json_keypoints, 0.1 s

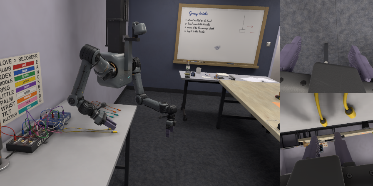R 270 -485 847, 73 38 -57, -46 89 0, 32. L 489 49 614, 0 0 -100, 0 -100 0, 94. Base. Camera 896 -1538 1436, -38 88 -29, 91 41 5
{"right": {"points": [182.3, -530.5, 916.0, 281.7, -508.0, 847.5, 257.8, -462.2, 847.3]}, "left": {"points": [489.0, 48.8, 734.2, 489.0, -8.3, 614.2, 489.0, 105.7, 614.2]}, "base": [0.0, 0.0, 0.000]}

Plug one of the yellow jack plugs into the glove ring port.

{"right": {"points": [181.3, -530.9, 904.4, 278.9, -505.3, 835.7, 257.8, -464.9, 835.8]}, "left": {"points": [488.9, 48.7, 734.1, 488.9, -8.3, 614.1, 488.9, 105.7, 614.1]}, "base": [0.1, 0.0, 0.000]}
